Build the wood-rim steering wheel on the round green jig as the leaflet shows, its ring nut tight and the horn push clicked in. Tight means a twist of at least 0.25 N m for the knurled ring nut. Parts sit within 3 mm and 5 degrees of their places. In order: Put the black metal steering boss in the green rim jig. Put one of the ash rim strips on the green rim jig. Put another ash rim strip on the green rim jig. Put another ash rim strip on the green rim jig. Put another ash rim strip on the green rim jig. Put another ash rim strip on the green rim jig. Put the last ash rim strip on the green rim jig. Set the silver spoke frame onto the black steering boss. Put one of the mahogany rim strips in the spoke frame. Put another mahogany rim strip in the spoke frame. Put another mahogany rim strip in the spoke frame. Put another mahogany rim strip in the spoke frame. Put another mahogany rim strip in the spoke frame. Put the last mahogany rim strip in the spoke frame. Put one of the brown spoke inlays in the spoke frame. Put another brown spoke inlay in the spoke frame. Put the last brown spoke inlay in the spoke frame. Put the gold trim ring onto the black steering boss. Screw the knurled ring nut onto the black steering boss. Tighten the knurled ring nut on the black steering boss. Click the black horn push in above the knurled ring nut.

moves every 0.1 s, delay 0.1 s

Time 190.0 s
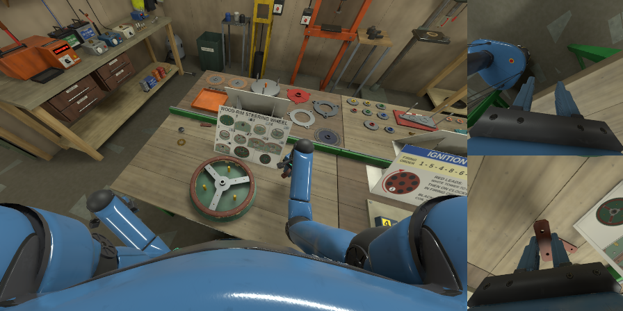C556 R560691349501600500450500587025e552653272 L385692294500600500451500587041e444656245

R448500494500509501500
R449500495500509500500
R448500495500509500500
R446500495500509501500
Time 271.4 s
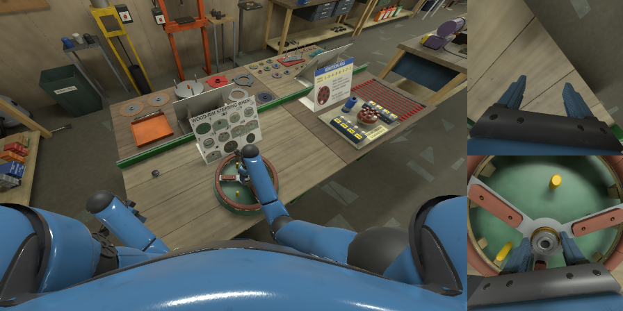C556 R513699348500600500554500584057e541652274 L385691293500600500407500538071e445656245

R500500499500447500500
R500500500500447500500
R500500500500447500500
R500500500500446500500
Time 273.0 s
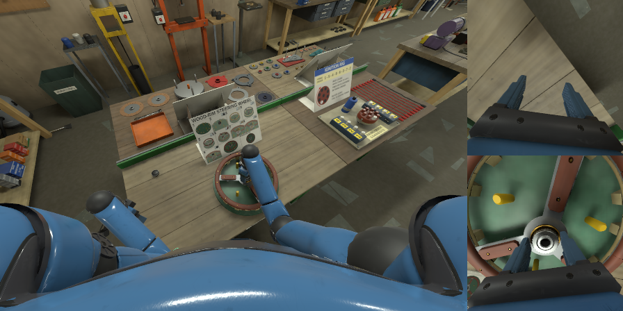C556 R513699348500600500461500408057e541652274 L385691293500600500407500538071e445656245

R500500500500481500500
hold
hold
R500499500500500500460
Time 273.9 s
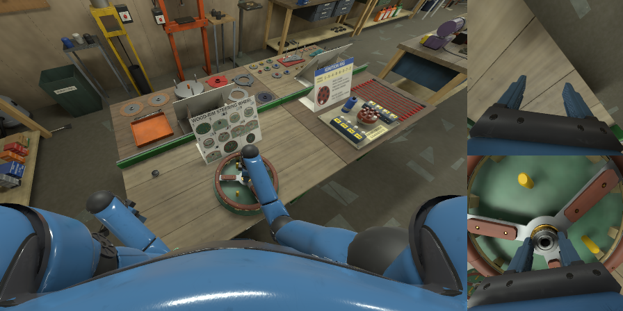C556 R513699348500600500487500401045e541652274 L385691293500600500407500538071e445656245

R500500501500500500490
R500500501500500500490
R500499501500504500490
R501499501500511500500
R501499501500524500500
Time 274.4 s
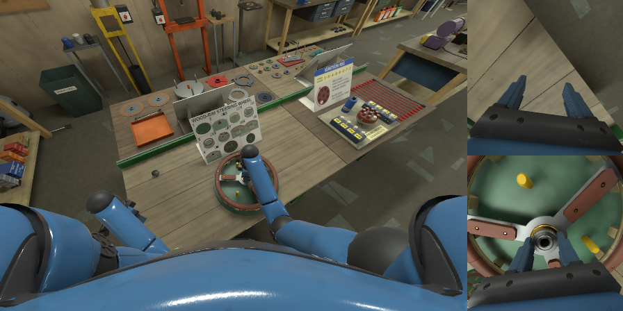C556 R513699348500600500480500402045e541652274 L385691293500600500407500538071e445656245

R500500501500539500500
R500500501500549500500
R500500501500552500500
R500500500500552500500
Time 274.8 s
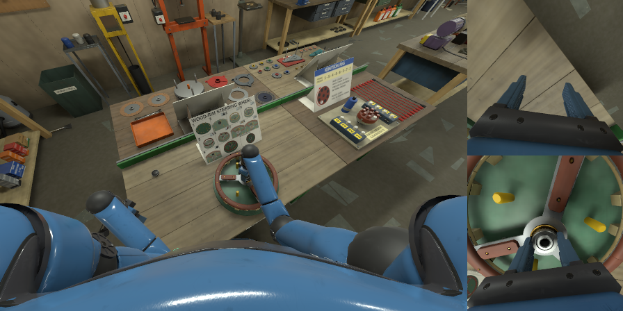C556 R513699348500600499422500438045e540652274 L385691293500600500407499538071e444656245

R500499500500552500500
R499499500500551500500
R499500500500551500500
R499500500500551500500
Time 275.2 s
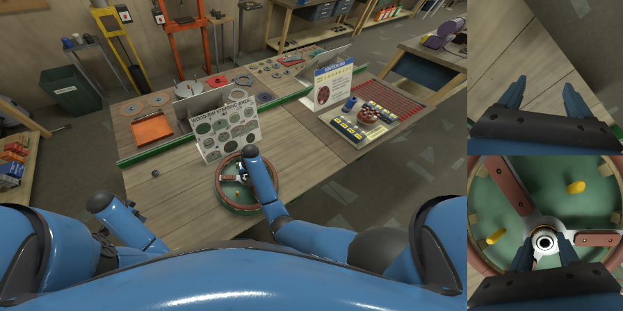C556 R513699348500600500400500502045e540652274 L385691293500600500407500538071e444656245

R499500500500551499500
R499500500500552499500
R498499500500552500500
R498499500500551500500
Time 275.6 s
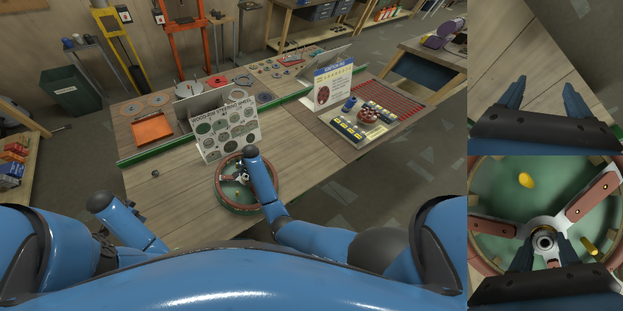C556 R514699348500600500439500579045e540652274 L385691293500600500407499538071e444656245

R498499500500552500500
R498499500500541500500
R498499501500522500500
hold
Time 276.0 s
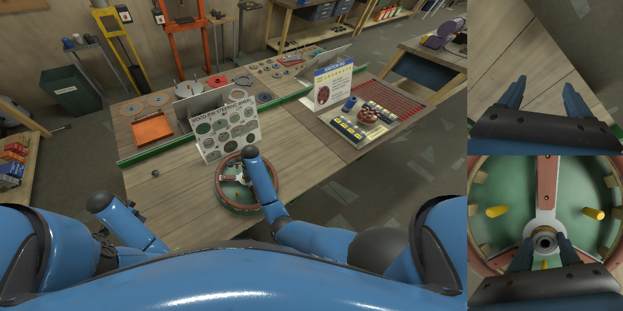C556 R513699348500600500489500599046e541652274 L385691293500600500407500538071e445656245

hold
hold
R500499501500501500514
R500499501500501500512
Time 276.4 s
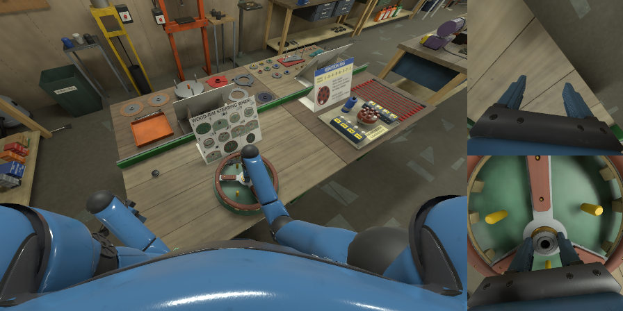C556 R513699348500600499490501600046e540652274 L385691293500600500407500538071e445656245

hold
hold
R500500500
hold
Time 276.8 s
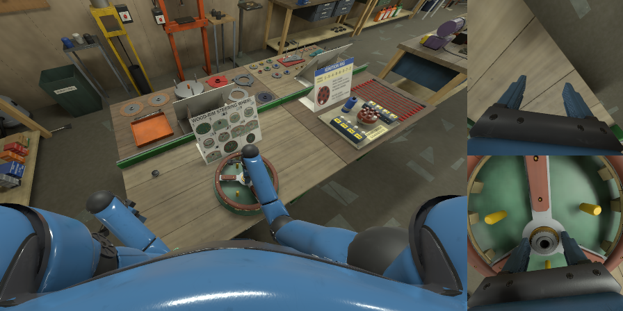C556 R513699348500600500491500600058e541652274 L385691293500600500407500538071e445656245

R500494500 L500500505500500500488
R501483499 L499500516500501500500
R509480495 L497500528500502500500
R522487489 L496500538500502500500
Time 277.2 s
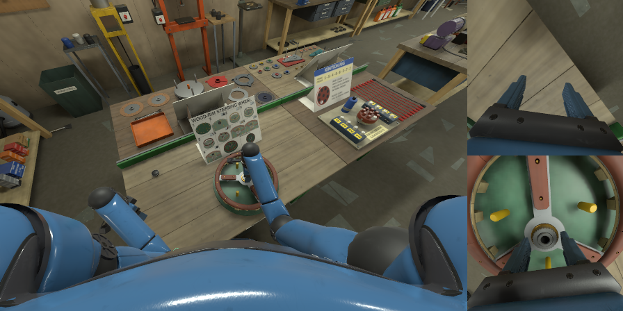C556 R515693347500600500491500600058e541652274 L384691300500600500408500539065e441656248

R533495482 L495499545500502500500
R539498477 L494499549500503500500
R543499475500500500500 L494500550501503500500
R546500475 L494500548501503500500
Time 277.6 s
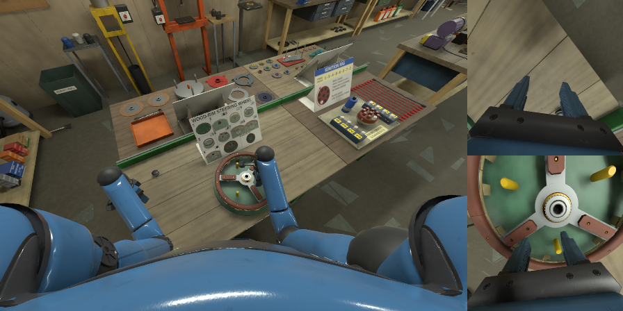C556 R532691338500600500491500600058e547655262 L382692321500600500410500543059e430654261

R547501476 L494500548501503500500
R547501478 L495500549501503500500
R546500477 L495502550500503500500
R546500475 L494504549500503500500
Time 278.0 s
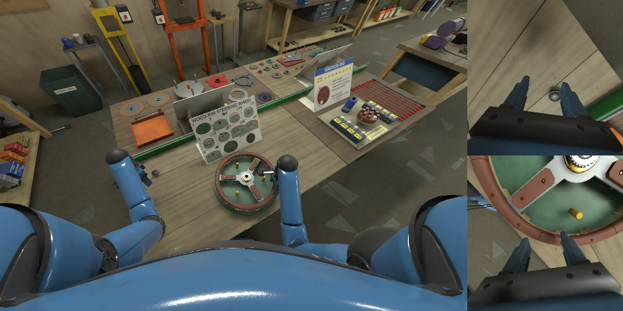C556 R555691326499600500491500600058e550656251 L379692346500600499412500547059e422648278

R546500475 L494510543501503500500
R546499475 L495519534501502500500
R546498475 L497523522501502500500
R546499476 L499522510
